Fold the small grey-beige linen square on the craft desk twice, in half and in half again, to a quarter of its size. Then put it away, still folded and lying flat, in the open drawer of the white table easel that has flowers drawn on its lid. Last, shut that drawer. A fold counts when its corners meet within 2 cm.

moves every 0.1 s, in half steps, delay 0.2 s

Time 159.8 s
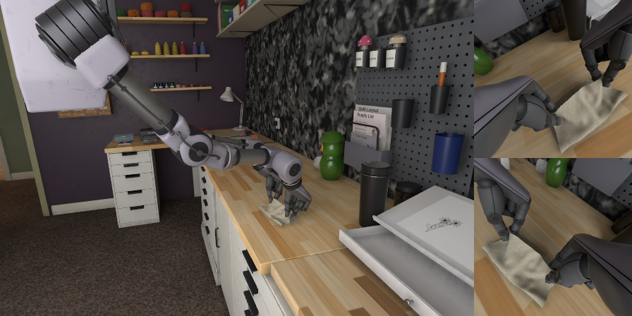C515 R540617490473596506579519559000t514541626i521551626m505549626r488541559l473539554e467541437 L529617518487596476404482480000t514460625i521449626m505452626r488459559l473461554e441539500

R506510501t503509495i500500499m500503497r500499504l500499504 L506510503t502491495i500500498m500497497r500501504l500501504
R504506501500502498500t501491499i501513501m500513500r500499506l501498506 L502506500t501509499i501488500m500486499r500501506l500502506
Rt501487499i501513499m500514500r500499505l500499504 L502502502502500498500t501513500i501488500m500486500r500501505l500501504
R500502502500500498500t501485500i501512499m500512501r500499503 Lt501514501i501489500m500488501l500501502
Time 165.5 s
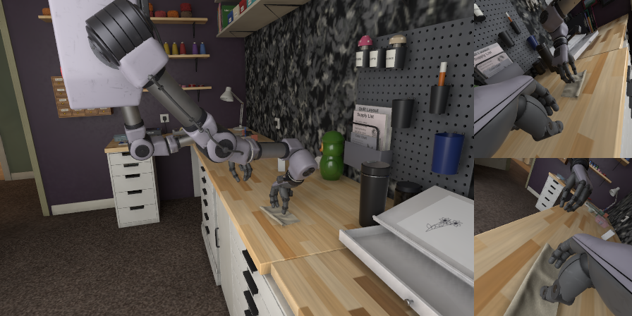C515 R533618502495600499460499592045t515517625i523577625m505577625r489540566l473538559e483541448 L499603547518596477412526541019t515470624i522437625m505436625r489460566l473462560e400561532

R500514500
R502510500
hold
hold
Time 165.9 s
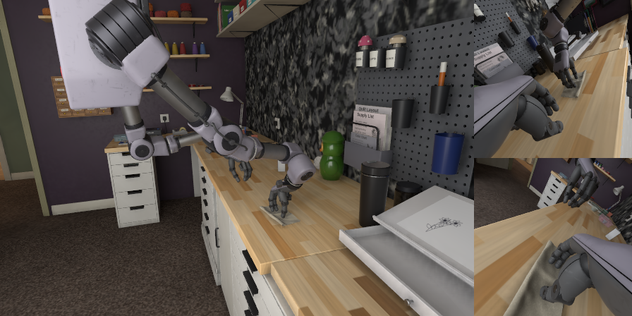C515 R533622503495600498459500591044t515517625i523577625m505576625r489540566l473538559e487537449 L499603547518596477412526541019t515470624i522437625m505436625r489460566l473462560e400561532

R497506496
Rm500501501
Rt498499500
Rm500501501
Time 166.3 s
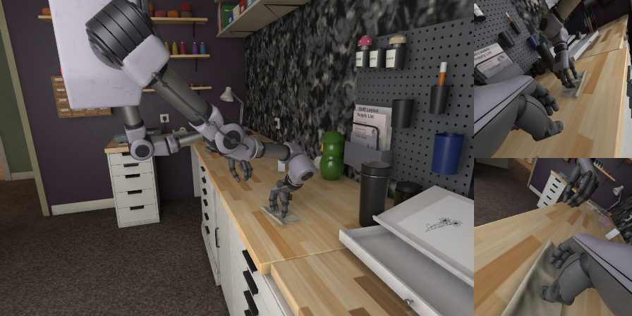C515 R533622504495600498459500591044t516517624i523577625m505576625r489540566l473538559e487537449 L499603547518596477412526541019t515470624i522437625m505436625r489460566l473462560e400560532

hold
Rt499502500i500498500m500499501
Rt500505500i500495500m500496501
Ri500495500m500495500
Rt500505500i499495500m500495500
R497506496t500505500i499495500m500495500
Ri499495500m500496500
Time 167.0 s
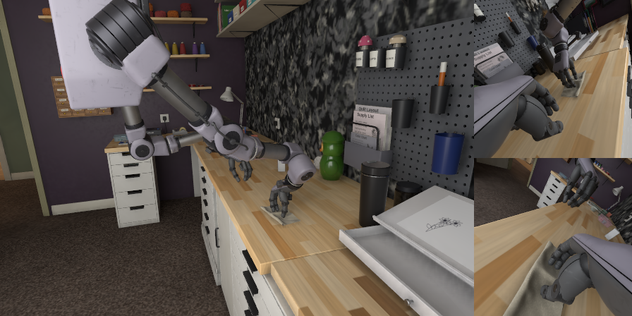C515 R533622504495600499459499591038t515519624i523572625m505573625r489540566l473538559e487537449 L499603547518596477412526541019t515470624i522437625m505436625r489460566l473462560e400561532

Rt500505500i499494500m500496501
Rt500505500i499494500m500496501
Rt500506500i499494500m500495500
Rt500506500i499494500m500495500
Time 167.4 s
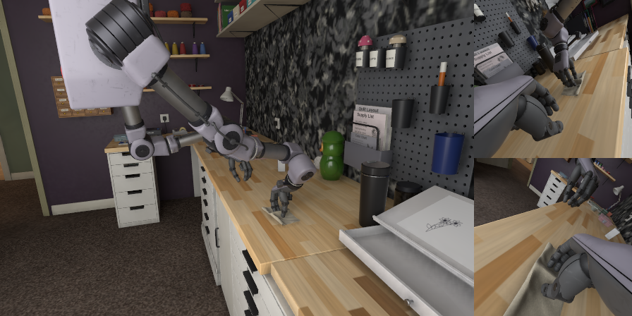C515 R534622503495600498459500591030t515522625i522566626m505568625r489540566l473538559e487537449 L499603547518596477412526541019t515470624i522437625m505436625r489460566l473462560e400561532

Rt500506500i499494500m500495500
R496506498t500507499i499493499m500495500
Rt500507499i499493499m500495500
Rt500506500i499494500m500495501
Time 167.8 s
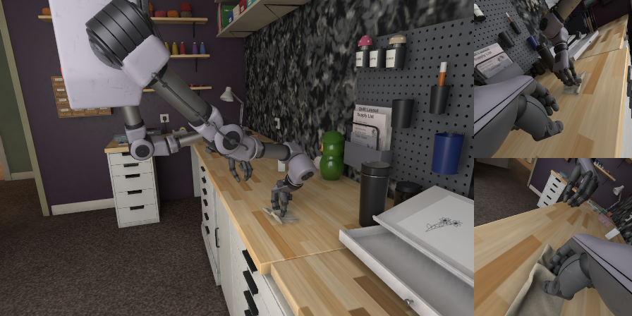C515 R534622503496600498459500591018t515528625i521559626m505561625r489540566l473538559e487537449 L499603547518596477412526541019t515470624i522437625m505436625r489460566l473462560e400561532

Rt500505500i500495500m500496500
Rt500505500i499494499m500495500
Rt500507500m500495500
Rm500495500
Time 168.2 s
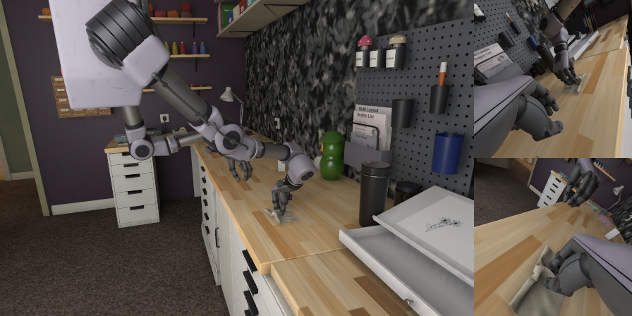C515 R534622504495600498459500591005t515533625i521551626m505554625r489540566l473538559e487537449 L499603547518596477412526541019t515470624i522437625m505436625r489460566l473462560e400561532

Rt500502499m500495500
Rt500508498i500496499m500498499
Rt501511497i500495498m500498498r500500497l500500498
hold
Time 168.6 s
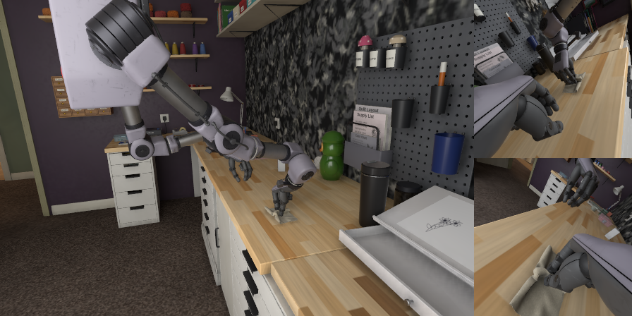C515 R534622504495600498459500591000t515535625i521549625m505549625r489540566l473538559e487537449 L499603547518596477412526541019t515470624i522437625m505436625r489460566l473462560e400561532

Rr500500497l500500497
Rr500500497
Rr500500497l500500498
Rl500501498
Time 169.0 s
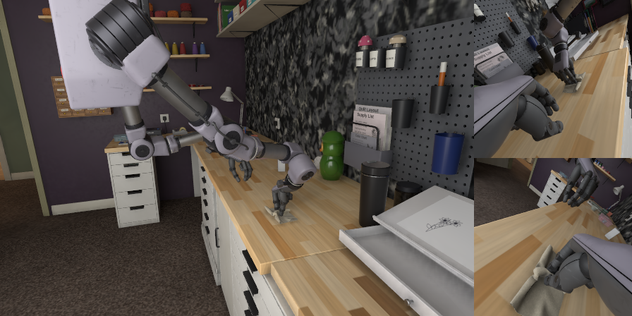C515 R534622503495600498459500591000t515536625i521550625m505549625r489540563l473538556e487537449 L499603547518596477412526541019t515470624i522437625m505436625r489460566l473462560e400561532

R496502499r500501498
R496496499504500502500
R498486500508500503500r500501499l500500499
R502476498508500501500
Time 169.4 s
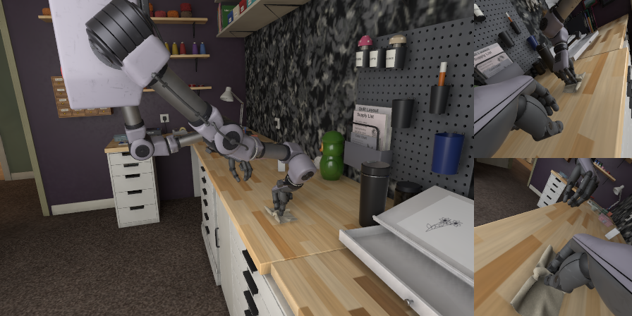C515 R533622503495600498459500591000t515536625i521550626m505550625r488541560l473539554e487537449 L499603547518596477412526541019t515470624i522437625m505436625r489460566l473462560e400561532

R504472499508500503500
R502472498508500503500
R502478498506500503500
R500488500504500502500
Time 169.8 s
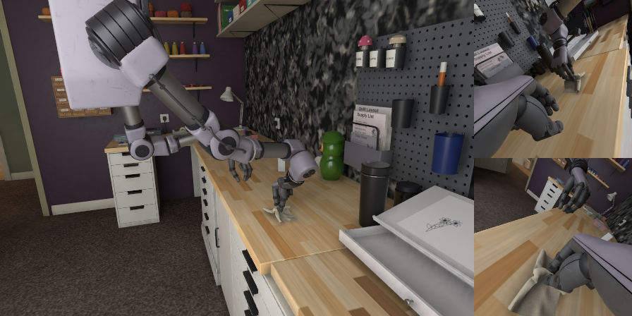C515 R534617503493600504459494591000t515537625i521550626m505550625r488541559l473539553e484540447 L499603547518596477412526541019t515470624i522437625m505436625r489460566l473462560e400561532

R502494500
hold
hold
hold
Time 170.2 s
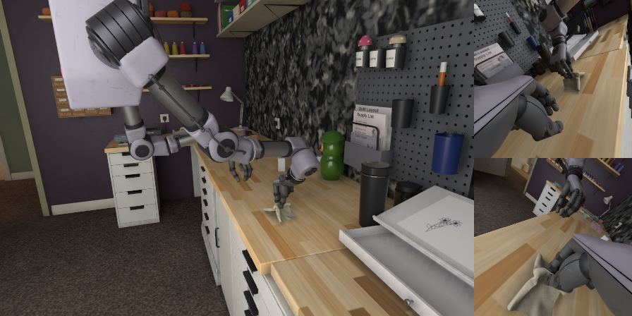C515 R534614503492600506459491591000t515537625i521550626m505550625r488541559l473539553e484542446 L499603547518596477412526541019t515470624i522437625m505436625r489460566l473462560e400561532

R500492498504500501500 L492498499
R501484496510500501500 L484494498
R501474490516500504500 L470492496
R502462484521498507500 L458490497
R499452480523498509500 L450486496
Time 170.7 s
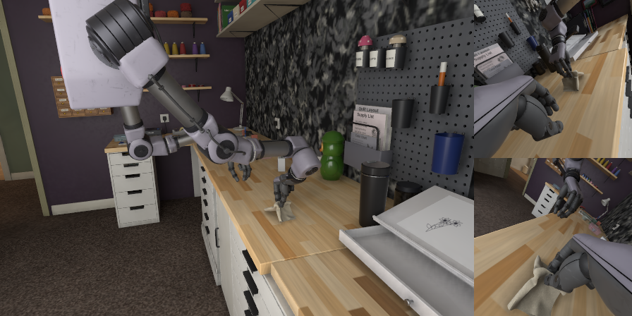C515 R534613503492599509459488591000t515537625i521550626m505550625r488541559l473539553e483543445 L498603547518596477412526541019t515470624i522437625m505436625r489460566l473462560e398560532

R491448477521496509500 L446484495
R483446474515494506500 L442484495
R479444473513492506500 L440482496
R478442471513492506500 L438482494
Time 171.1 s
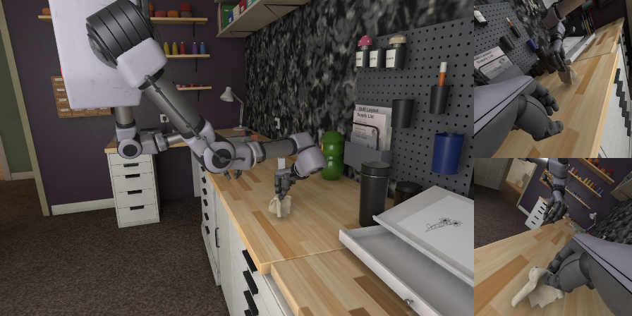C515 R534603500487596524459473587000t515537625i521550626m505550625r488541559l473539553e481548438 L488600546518596477412526541019t515470624i522437625m505436625r489460566l473462560e386559535

R480442471513492506500 L440482494
R480444471511492506500 L444484495
R481448475511494507500 L448486497
R484462482509496505500 L460490497
